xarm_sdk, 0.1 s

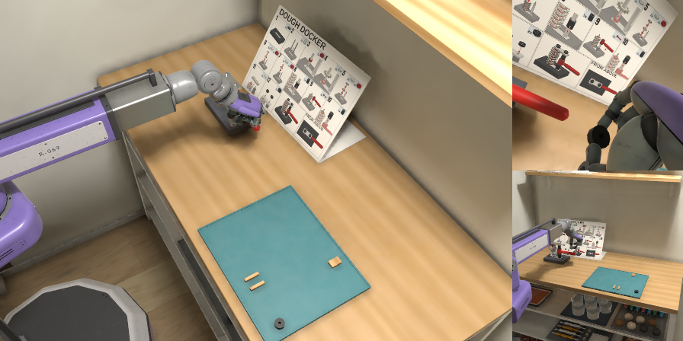R 719 -220 145, -4 1 -100, 86 -51 -4, 4, tips 18 29 104, 18 64 105, 7 33 73, -8 30 66, -17 31 58. Base. Camera 29 -940 1172, 45 44 -78, 70 -71 0
arm.set_servo_cartesian([719.5, -219.8, 145.0, -177.6, 0.8, 59.6])
arm.set_gripper_position(38)
arm.move_thumb(18.1, 29.5, 104.3)
arm.move_index(18.2, 64.3, 105.0)
arm.move_middle(6.7, 33.0, 72.9)
arm.move_ring(-8.4, 29.5, 66.1)
arm.move_little(-17.0, 31.1, 58.3)
base.move(0.0, 0.0, 0.0)

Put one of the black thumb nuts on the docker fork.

arm.set_servo_cartesian([725.8, -186.8, 156.7, -177.2, 0.1, 66.4])
arm.set_gripper_position(0)
arm.move_thumb(18.4, 32.2, 102.7)
arm.move_index(18.9, 59.4, 102.9)
arm.move_middle(6.7, 33.1, 73.0)
arm.move_ring(-8.0, 29.1, 65.4)
arm.move_little(-15.8, 31.2, 58.8)
